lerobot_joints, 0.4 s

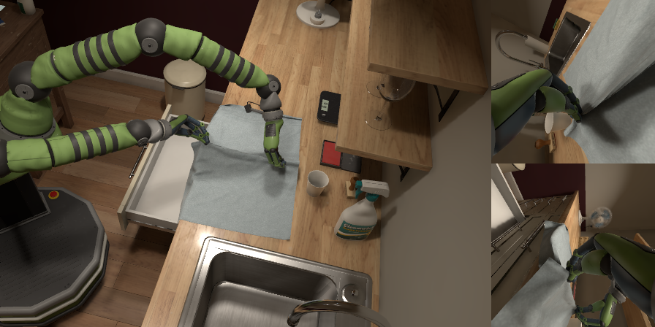R joints -45 101 57 47 -68 11 -66, 374 656 975, 49 64 -59, -71 69 15, 0, tips 14 41 145, 25 46 144, 6 42 144. L joints 57 42 -1 58 40 54 -135, 567 835 975, 32 32 -89, -72 69 0, 0, tips 15 -33 146, 23 -45 144, 6 -43 145. Torso joints 524. Camera 1200 160 2098, -48 40 -79, 54 84 10
{"right_j1.pos": -44.5, "right_j2.pos": 100.7, "right_j3.pos": 57.2, "right_j4.pos": 47.5, "right_j5.pos": -68.3, "right_j6.pos": 11.5, "right_j7.pos": -65.9, "right_grip.pos": 0, "right_thumb_x.pos": 14.0, "right_thumb_y.pos": 41.3, "right_thumb_z.pos": 144.9, "right_index_x.pos": 24.7, "right_index_y.pos": 45.9, "right_index_z.pos": 144.1, "right_middle_x.pos": 5.8, "right_middle_y.pos": 42.1, "right_middle_z.pos": 143.8, "left_j1.pos": 56.5, "left_j2.pos": 42.4, "left_j3.pos": -0.6, "left_j4.pos": 58.4, "left_j5.pos": 40.5, "left_j6.pos": 54.5, "left_j7.pos": -135.0, "left_grip.pos": 0, "left_thumb_x.pos": 14.9, "left_thumb_y.pos": -32.7, "left_thumb_z.pos": 146.1, "left_index_x.pos": 23.3, "left_index_y.pos": -44.7, "left_index_z.pos": 144.2, "left_middle_x.pos": 6.2, "left_middle_y.pos": -42.6, "left_middle_z.pos": 144.6, "t1.pos": 523.8}

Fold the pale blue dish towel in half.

{"right_j1.pos": -42.2, "right_j2.pos": 99.1, "right_j3.pos": 60.7, "right_j4.pos": 51.1, "right_j5.pos": -67.0, "right_j6.pos": 12.9, "right_j7.pos": -71.0, "right_grip.pos": 0, "right_thumb_x.pos": 15.7, "right_thumb_y.pos": 54.6, "right_thumb_z.pos": 143.1, "right_index_x.pos": 20.7, "right_index_y.pos": 35.3, "right_index_z.pos": 139.9, "right_middle_x.pos": 5.4, "right_middle_y.pos": 35.5, "right_middle_z.pos": 141.2, "left_j1.pos": 56.4, "left_j2.pos": 37.8, "left_j3.pos": 0.6, "left_j4.pos": 63.3, "left_j5.pos": 41.2, "left_j6.pos": 52.5, "left_j7.pos": -137.9, "left_grip.pos": 0, "left_thumb_x.pos": 16.0, "left_thumb_y.pos": -48.1, "left_thumb_z.pos": 145.1, "left_index_x.pos": 20.4, "left_index_y.pos": -35.2, "left_index_z.pos": 140.1, "left_middle_x.pos": 5.5, "left_middle_y.pos": -35.7, "left_middle_z.pos": 141.0, "t1.pos": 523.7}
